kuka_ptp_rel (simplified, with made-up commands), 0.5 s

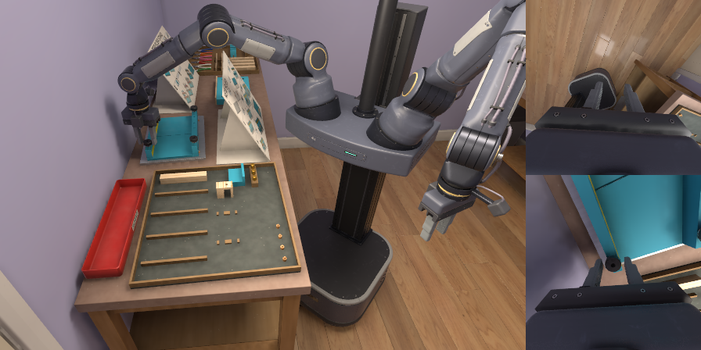R joints 16 59 -46 58 26 60 96, 513 -546 78, 0 0 -100, -55 83 0, 39. L joints 26 21 2 113 -29 42 -118, 378 370 141, 0 0 -100, 91 -42 0, 39. Torso joints 587. Base. Camera 1025 400 713, -61 -50 -62, -64 77 0

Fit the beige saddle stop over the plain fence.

R: PTP_REL {A1 -2.25, A2 -2.84, A3 -0.90, A4 1.33, A5 -1.24, A6 1.90, A7 0.39}
R: GRIP(64.3)
